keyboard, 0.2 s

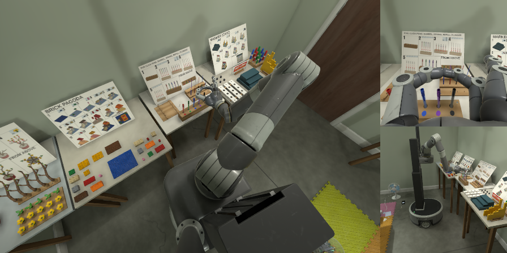R 74 706 706, -55 7 83, 84 2 55, 0, tips 0 -12 157, 30 100 174, 0 5 159, -30 100 173. Base. Head -25 60. Camera 1701, 0 87 50, 100 0 0

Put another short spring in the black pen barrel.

> a4 f16 s6 i2 q1 j1
